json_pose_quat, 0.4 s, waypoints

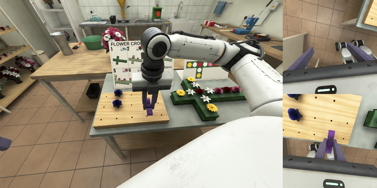R 354 -174 84, 0 0 -100, -35 -94 0, 25. L 352 309 175, 0 0 -100, 0 -100 0, 128. Base. Head -26 46. Camera 142 -35 426, 62 -30 -73, -44 -90 0
{"right": {"position": [0.354, -0.174, 0.084], "rotation": [0.001, -0.984, 0.180, -0.002], "gripper": 0.025}, "left": {"position": [0.352, 0.309, 0.175], "rotation": [0.000, 1.000, 0.000, 0.000], "gripper": 0.128}, "base": [0.000, 0.000, 0.000], "head": [-0.452, 0.811]}

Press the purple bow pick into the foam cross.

{"right": {"position": [0.341, -0.249, 0.129], "rotation": [-0.001, -0.984, 0.180, 0.000], "gripper": 0.000}, "head": [-0.451, 0.811]}
